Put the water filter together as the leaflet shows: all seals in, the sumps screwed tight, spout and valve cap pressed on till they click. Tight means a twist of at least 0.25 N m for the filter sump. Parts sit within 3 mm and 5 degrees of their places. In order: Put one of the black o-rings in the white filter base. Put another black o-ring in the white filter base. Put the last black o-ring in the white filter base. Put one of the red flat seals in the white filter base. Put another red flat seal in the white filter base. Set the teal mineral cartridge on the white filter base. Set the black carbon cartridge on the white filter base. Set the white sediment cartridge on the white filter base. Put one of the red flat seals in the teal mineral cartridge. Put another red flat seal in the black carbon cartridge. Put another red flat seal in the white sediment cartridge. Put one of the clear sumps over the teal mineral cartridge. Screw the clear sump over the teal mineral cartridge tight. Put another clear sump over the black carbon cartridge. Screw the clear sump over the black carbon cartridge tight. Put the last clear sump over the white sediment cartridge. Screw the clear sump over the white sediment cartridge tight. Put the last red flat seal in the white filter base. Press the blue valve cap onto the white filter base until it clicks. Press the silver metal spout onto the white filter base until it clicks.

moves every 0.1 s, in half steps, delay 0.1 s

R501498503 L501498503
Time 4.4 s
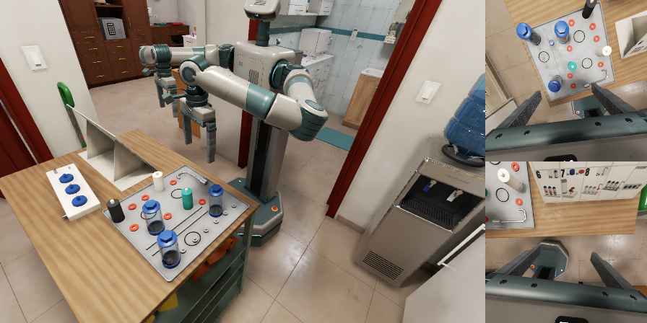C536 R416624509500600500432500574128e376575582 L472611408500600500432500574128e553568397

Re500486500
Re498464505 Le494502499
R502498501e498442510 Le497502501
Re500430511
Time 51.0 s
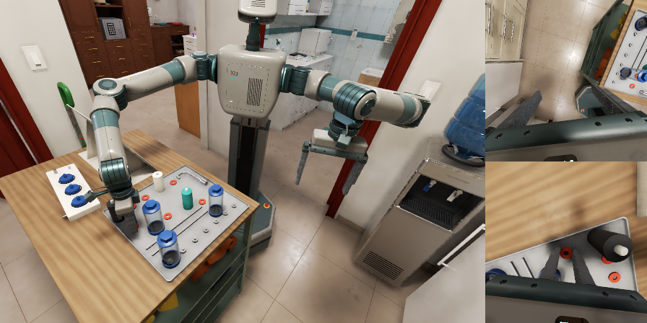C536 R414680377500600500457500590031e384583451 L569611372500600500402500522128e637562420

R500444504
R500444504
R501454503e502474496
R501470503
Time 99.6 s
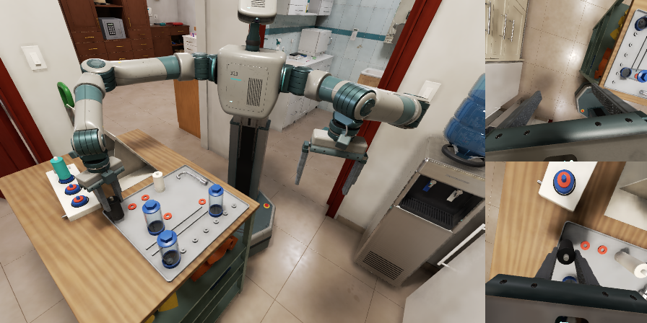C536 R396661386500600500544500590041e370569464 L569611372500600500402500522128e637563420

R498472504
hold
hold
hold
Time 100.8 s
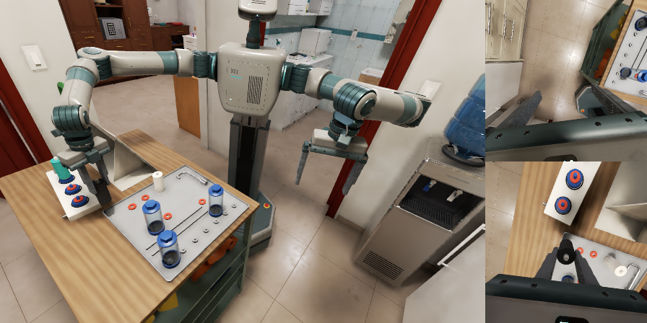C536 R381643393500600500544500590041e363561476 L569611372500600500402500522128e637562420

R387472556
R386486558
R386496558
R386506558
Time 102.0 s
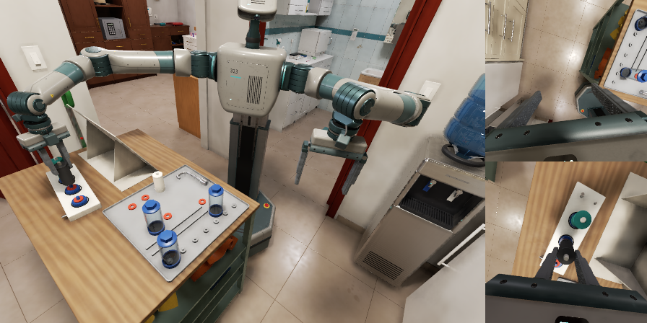C536 R338649413500600500544500590041e353566496 L568611372500600500402500522128e637562420

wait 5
R504496502
hold
hold
hold
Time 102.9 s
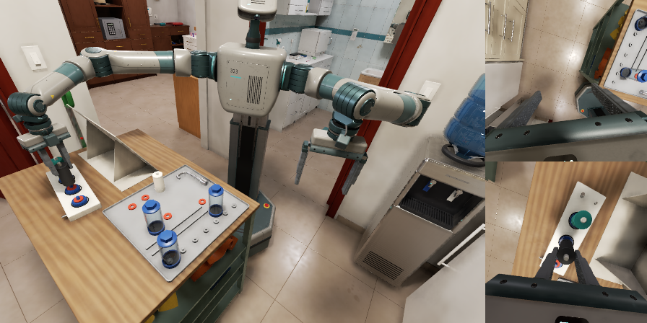C536 R338649413500600500544500590041e353566496 L568611372500600500402500522128e637562420

R502502501
R504508502
R504514502
R503514503
R501518503
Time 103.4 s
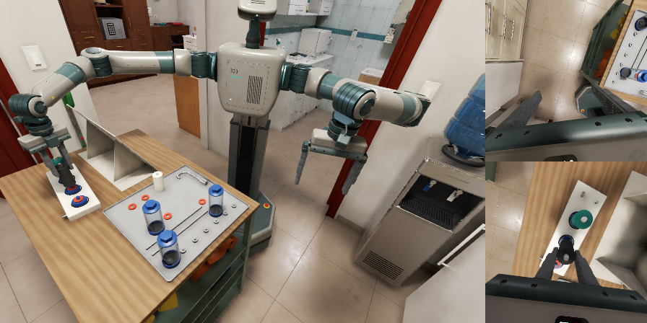C536 R338650413500600500544500590041e353567496 L568611372500600500402500522128e637562420

R501518503
R502516501
R502508501
hold
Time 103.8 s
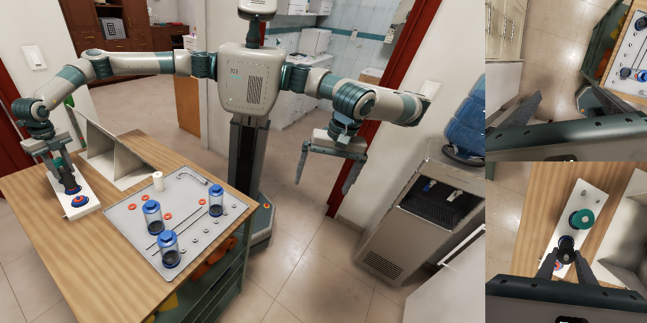C536 R338654413500600500544500590041e353568496 L568611372500600500402500522128e637562420

R501498503
hold
hold
R501498503500500500514
R501498503500500500513
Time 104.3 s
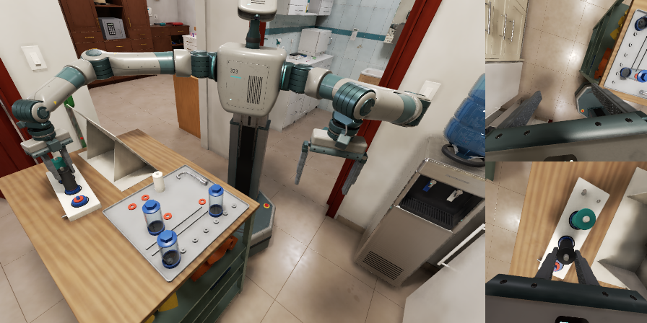C536 R338654413500600500544500590049e353568495 L568611372500600500402500522128e637562420

hold
hold
R502490501
R502476501
R504450500
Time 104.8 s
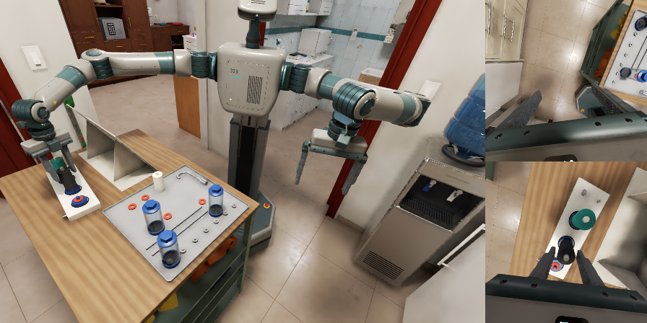C536 R338654413500600500544500590054e353568495 L568611372500600500402500522128e637562420

R509422500
R534416498
R575436494
R610466490
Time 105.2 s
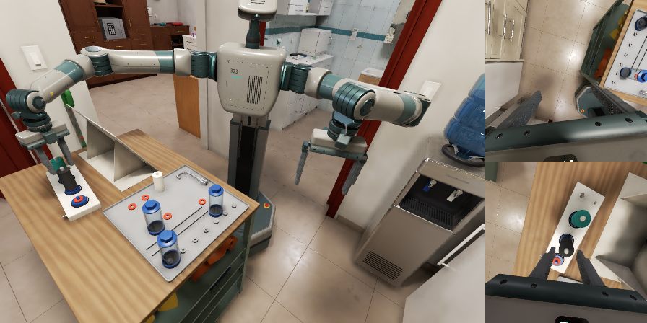C536 R341642413500600500544500590054e353564497 L568611372500600500402500522128e637562420

R628486489
R631492491e508492477
R632494498e509490475
R631496506e509492475
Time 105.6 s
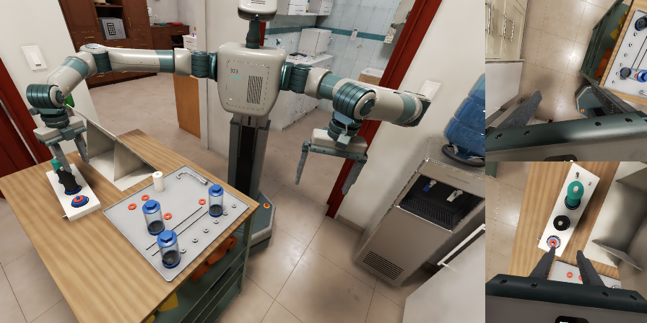C536 R362640411499600500544500590054e353562495 L568611372500600500402500522128e637562420

R629500514e509496475
R627504520e509498475
R626512528e509502475
R623516538501500498505e507504479
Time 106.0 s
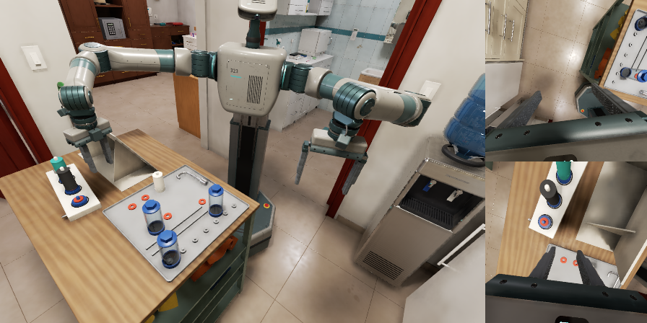C536 R384640413499600500544500590054e355561492 L568611372500600500402500522128e637562420

R621518548e506506481
R618520551e508506477
R616526554501500498497e510508472
R610528552e513510466
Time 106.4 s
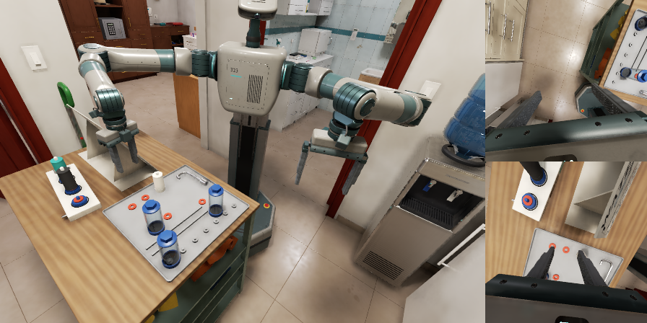C536 R404643421499600500544500590059e356562489 L569611372500600500402500522128e637561420

R600528550e517514462
R579530538e516512464
R548536524
R523532513
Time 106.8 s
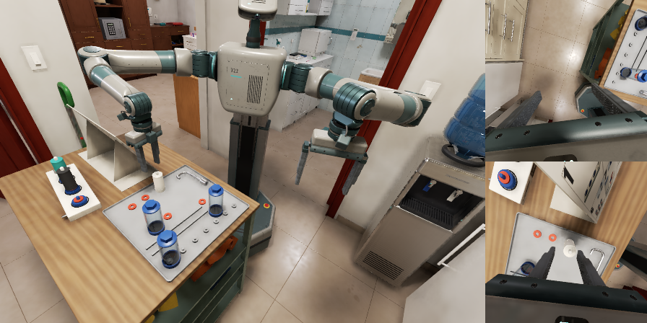C536 R419648428499600500544500590056e358564484 L569611372500600500402500522128e637562420

R506524507
hold
hold
R501500503
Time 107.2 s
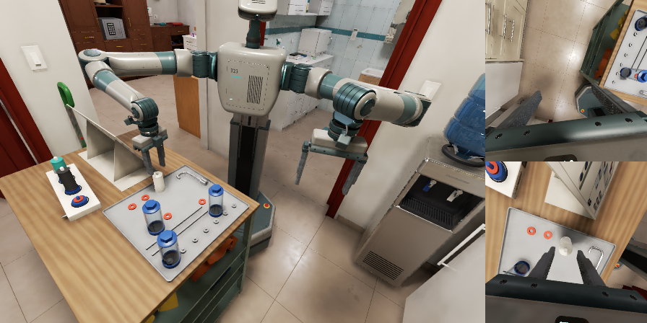C536 R422653429500600501544500590056e359566482 L568611372500600500402500522128e637562420

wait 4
R499500502
hold
hold
R497510503
R497524503
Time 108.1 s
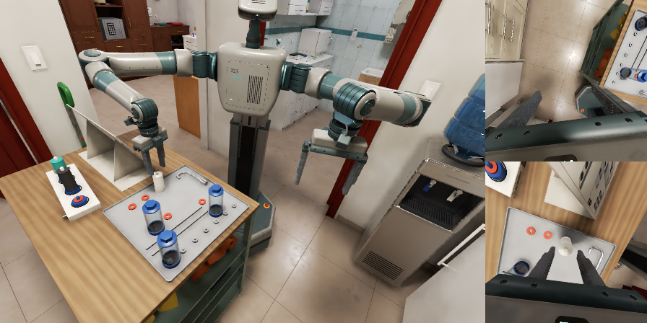C536 R422653429500600501544499590056e359566482 L569611372500600500402500522128e637562420

R498542504
R498552504
R501554503
R501546503
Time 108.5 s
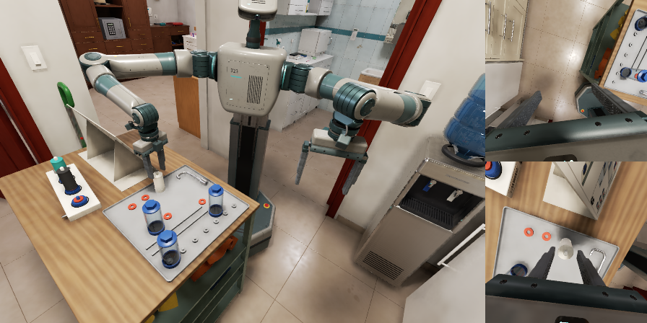C536 R422659430500600501544499590056e359569482 L569611372500600500402500522128e637562420

R502530501
R500516500
hold
hold
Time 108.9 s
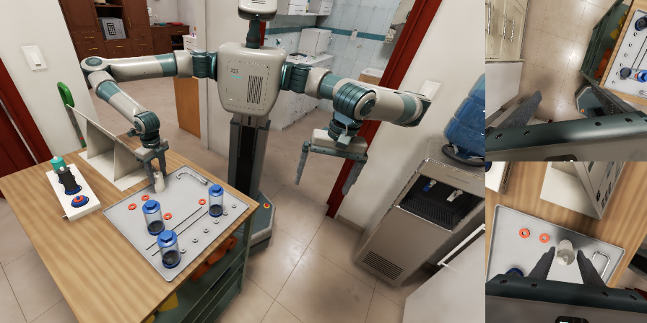C536 R422666429500600501544499590056e359573481 L569611372500600500402500522128e637562420

hold
R501498503498500499479
hold
hold
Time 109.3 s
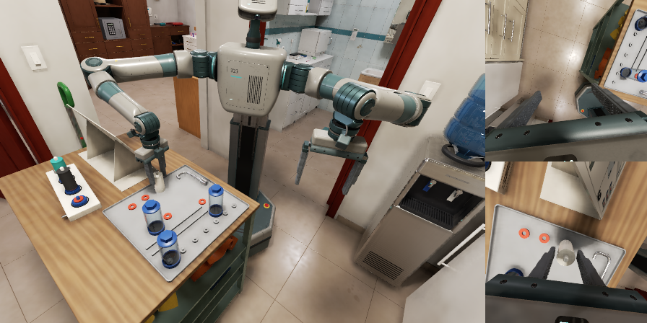C536 R422666429500600500544500590042e359573481 L569611372500600500402500522128e637562420

hold
R499492502500500500492
R499478502
R499460502
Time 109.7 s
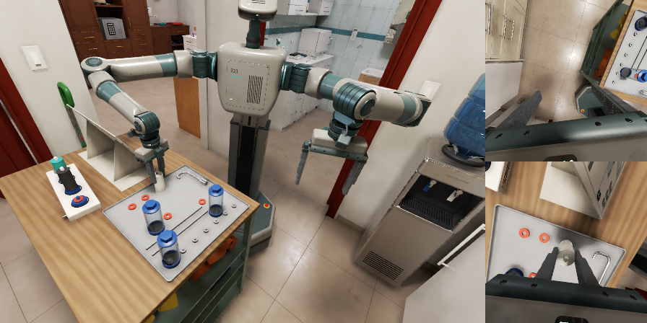C536 R422666429500600500544500590041e359573482 L569611372500600500402500522128e637562420

R499444502
R502444501
R502454501
R502472501
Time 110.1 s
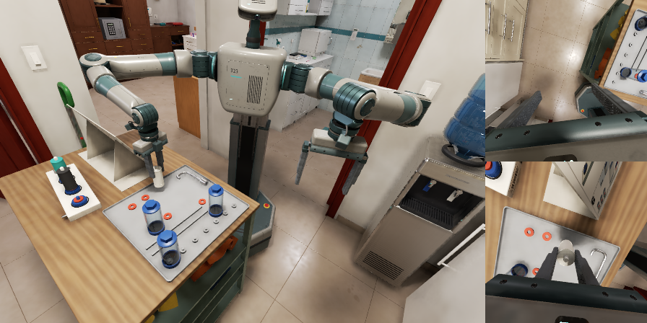C536 R422656429500600500544500590041e358569483 L569611372500600500402500522128e637562420

hold
hold
hold
R497484501
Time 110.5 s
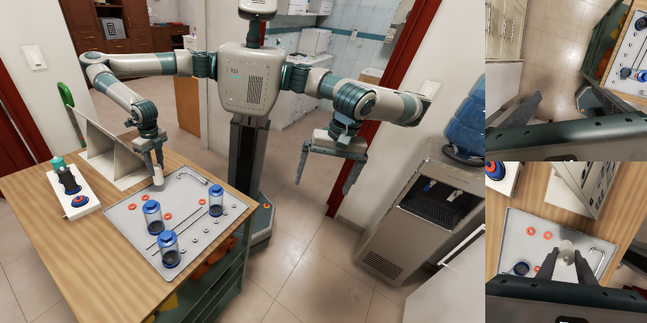C536 R422655429500600500544500590041e358568483 L569611372500600500402500522128e637562420

R488470497
R461452485
R432446471
R404444459
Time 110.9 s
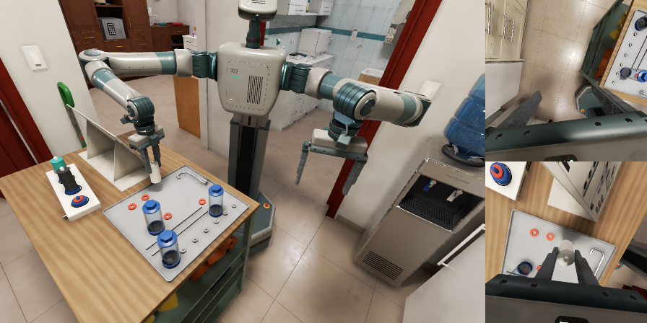C536 R418650427500600500544500590041e358566485 L569611372500600500402500522128e637562420

R391448455
R385458453
R385468453
R383480452
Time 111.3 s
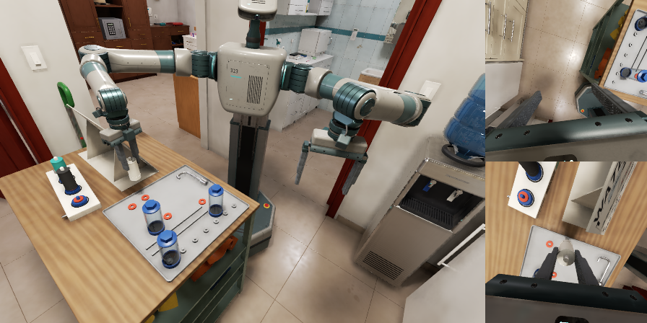C536 R400642419501600500544499590041e355563491 L569611372500600500402500522128e637562420

R382490451
R380498450
R381506453
R383512452
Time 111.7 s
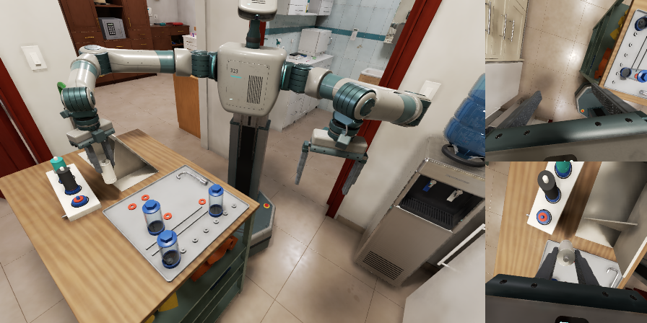C536 R377640409502600501544499590041e355564491 L569611372500600500402500522128e637562420

R387518454
R397520456
R410522462
R436528471
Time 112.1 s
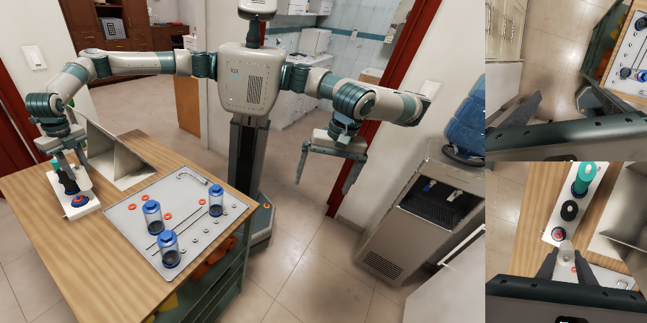C536 R361643402502600501544499590041e356566488 L568611372500600500402500522128e637562420

R462532483
R484526493
R495514498
hold
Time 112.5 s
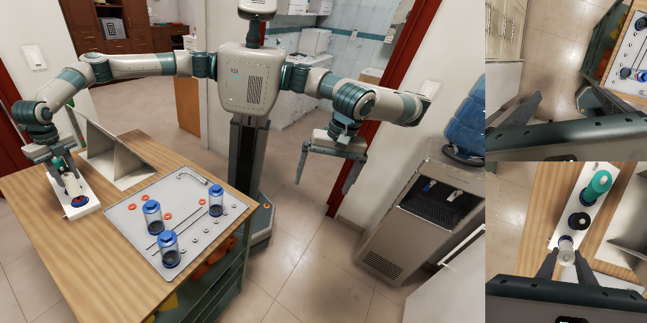C536 R353648399501600500544499590041e358568484 L568611372500600500402500522128e637562420

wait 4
R504498502
hold
hold
hold
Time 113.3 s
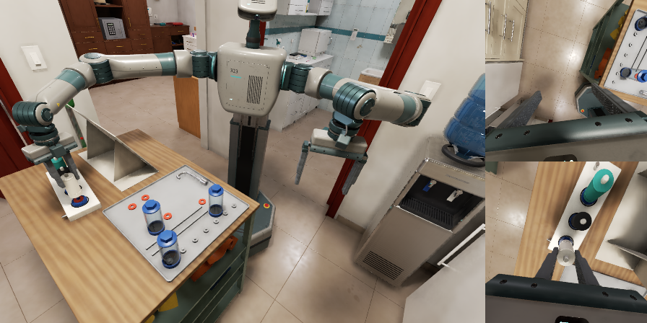C536 R354649398500600500544500590041e358569483 L568611372500600500402500522128e637562420

R504504502
R504510502
R504514502
R502514501
R502518501
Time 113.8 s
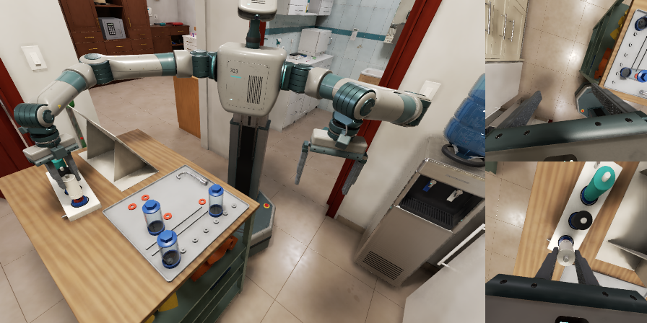C536 R354650398500600500544500590041e358570483 L568611372500600500402500522128e637562420

R501520503
R501518503
R501510503
hold
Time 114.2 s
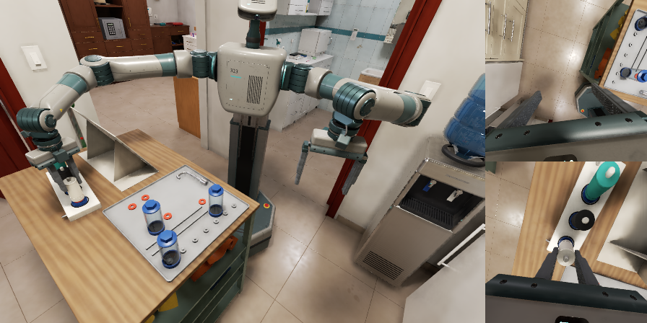C536 R354654398500600500544500590041e359571483 L568611372500600500402500522128e637562420

hold
R501498503
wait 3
Re506484487 Le494502495
Re507470484 Le494502495
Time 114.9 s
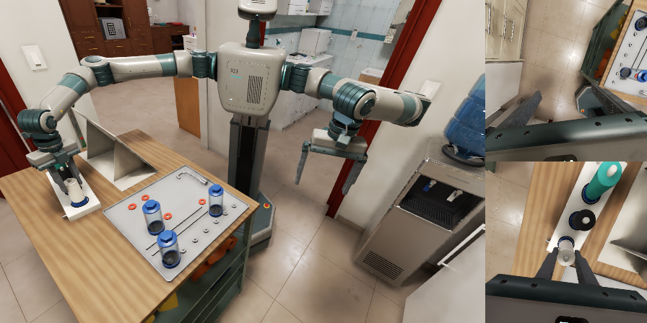C536 R354655398500600500544500590041e359571483 L569611372500600500402500522128e637562420

Re509462480 Le494502495
R502498501e511464481
Re512464479
Re513462482
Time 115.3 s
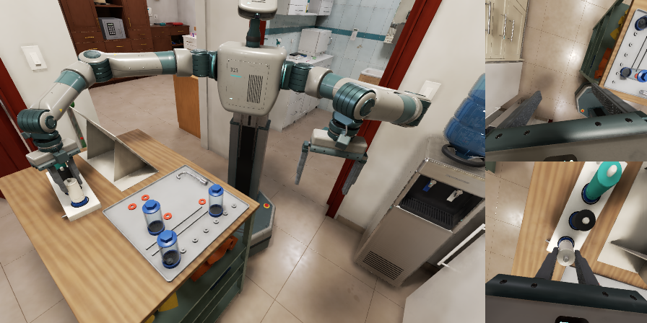C536 R354655398500600500544500590041e360564481 L569611372500600500402500522128e637562420

Re512468483
hold
hold
hold
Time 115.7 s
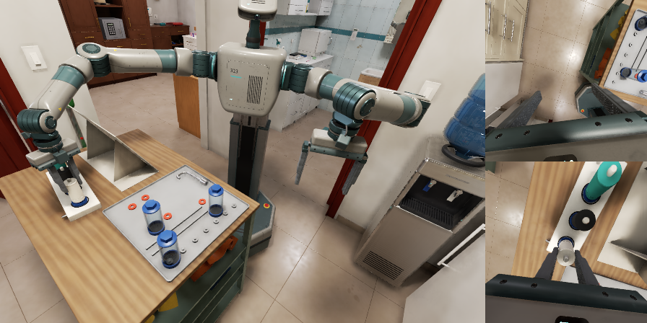C536 R354655398500600500544500590041e361560479 L569611372500600500402500522128e637562420

hold
R501498503500500500515
R501498503500500500513
hold
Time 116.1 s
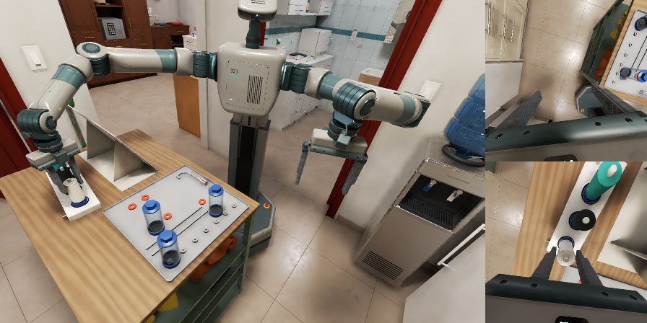C536 R354655398500600500544500590056e361560479 L568611372500600500402500522128e637562420

hold
R501490503
R501474503
R505448502
R514420502
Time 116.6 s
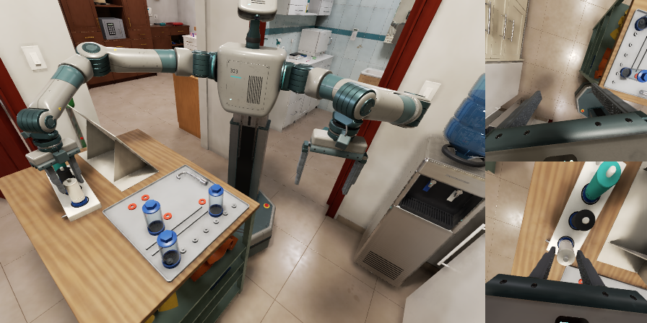C536 R354653398500600500544500590054e360558480 L568611372500600500402500522128e637562420

R542416499500500500503e505454502
R579438494
R614472494500500500495
R633500496
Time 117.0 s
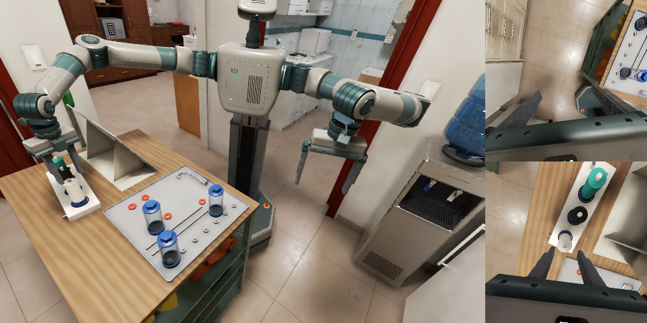C536 R362641398500600500544500590055e361551481 L568610373500600500402500522128e637562420

R636520504
R630536517e518496471
R622552531501500498497e514506473
R612566544501500498507e510516478
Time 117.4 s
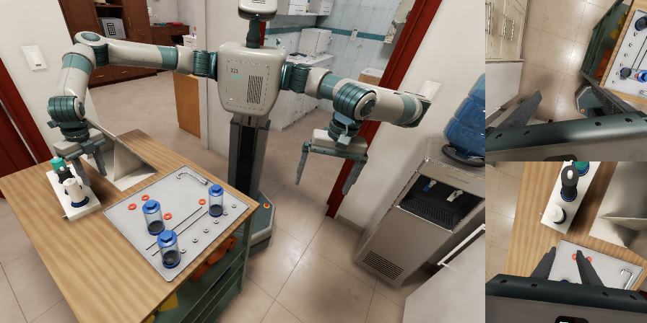C536 R382644398500600500544500590051e363550478 L569611372500600500402500522128e637562420

R601576554e506526481
R591586561e502542486
R580586560e497558492
R569582557
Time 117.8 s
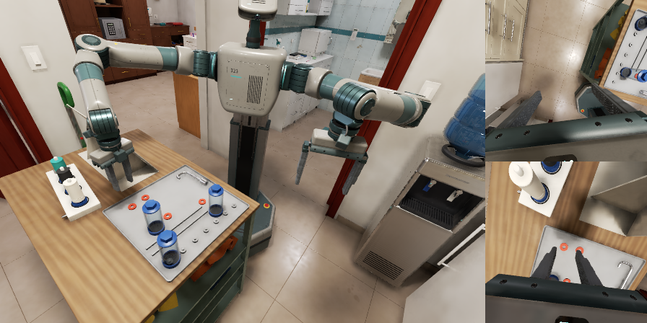C536 R400656406500600500544500590048e364553475 L569611372500600500402500522128e637562420

R551574547500500500503
R531562529
R515548516500498500495
R504528506
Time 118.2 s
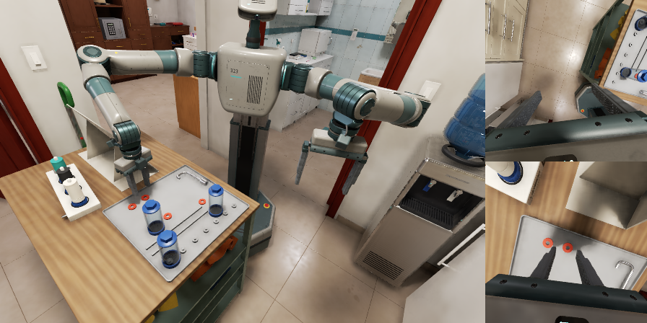C536 R410670414499600500544500590051e364562474 L569611372500600500402500522128e637562420

R501514503
hold
hold
R501498503
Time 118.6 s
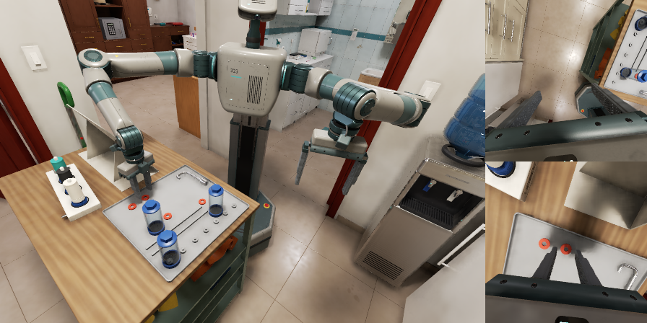C536 R410674415500600500543500590046e364564473 L569611372500600500402500522128e637562420

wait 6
R499498502
hold
hold
R498510504
R498524504
R498534504
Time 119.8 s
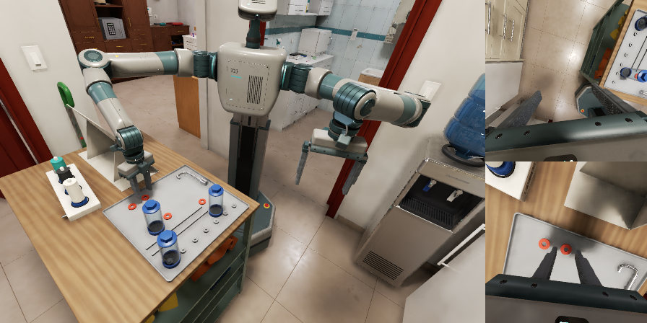C536 R410675415500600500543500590046e364564473 L569611372500600500402500522128e637562420

R501534503
R500524500
R500514500
R500506500
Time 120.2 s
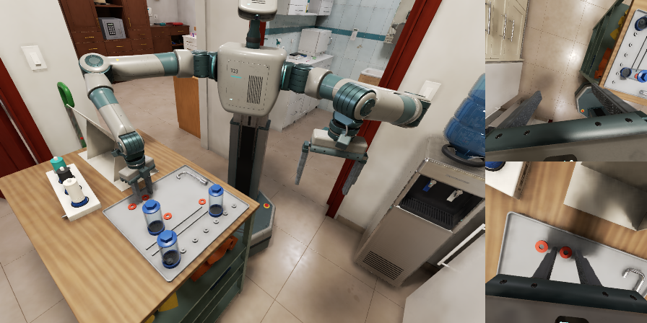C536 R410680415500600500543500590046e365568472 L569611372500600500402500522128e637562420

hold
hold
R501498503500500500478
hold
